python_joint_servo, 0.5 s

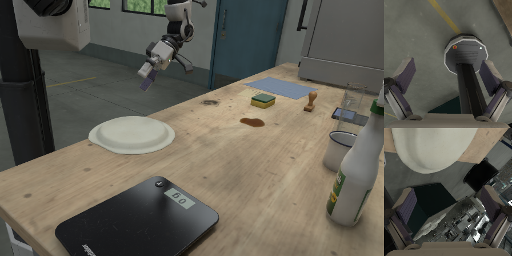R joints 131 4 119 -40 -59 47, 352 -373 120, -56 -49 -67, -3 -79 61, 96. L joints 146 0 98 0 -48 0, 563 248 229, 0 0 -100, 0 -100 0, 96. Torso joints 730. Camera 347 -1163 346, 19 89 -42, 98 -17 8
right.servo_j([2.290, 0.074, 2.070, -0.693, -1.033, 0.820])
right.gripper.move(0.096)
left.servo_j([2.545, -0.001, 1.708, 0.000, -0.835, 0.001])
left.gripper.move(0.096)
torso.move(0.730)

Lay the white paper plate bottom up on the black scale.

right.servo_j([2.100, -0.151, 2.013, -0.607, -1.164, 1.089])
left.servo_j([2.545, -0.001, 1.708, 0.001, -0.835, 0.000])
